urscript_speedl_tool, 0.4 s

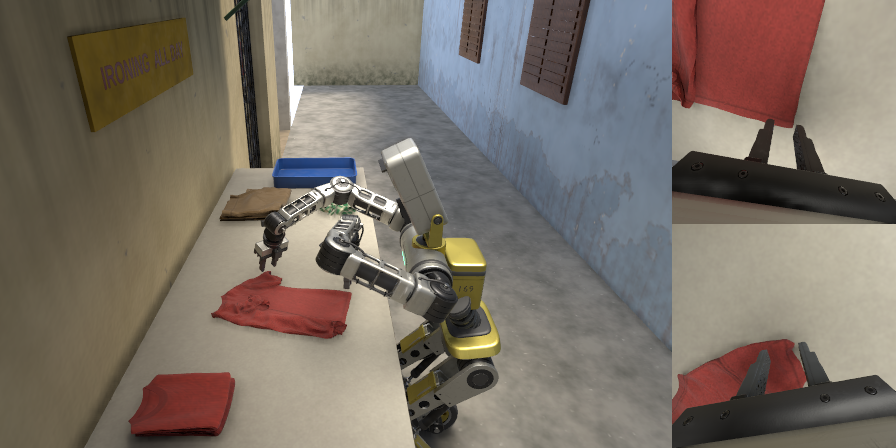R -250 873 1401, -23 94 26, 75 0 66, 41. L 35 875 1288, -3 99 -17, 19 17 97, 28. Base. Camera 923, 0 45 89, 100 1 0

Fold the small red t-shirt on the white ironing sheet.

speedl(in_tool([-0.014, 0.004, 0.050, 0.00, 0.00, 0.01]), a=5) # right
rq_move(161) # right
speedl(in_tool([0.000, 0.020, 0.058, 0.01, 0.00, 0.01]), a=5) # left
rq_move(190) # left
set_base([0.000, 0.000, 0.000])
